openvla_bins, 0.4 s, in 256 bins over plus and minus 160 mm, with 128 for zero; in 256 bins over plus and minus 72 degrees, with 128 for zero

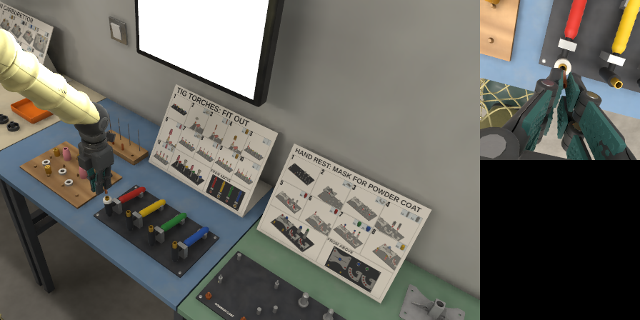R -401 71 1204, -10 76 64, 81 44 -39, 7. Base. Camera 1026, 10 -76 -64

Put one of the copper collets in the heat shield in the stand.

128 134 132 128 128 128 0 128 128 128
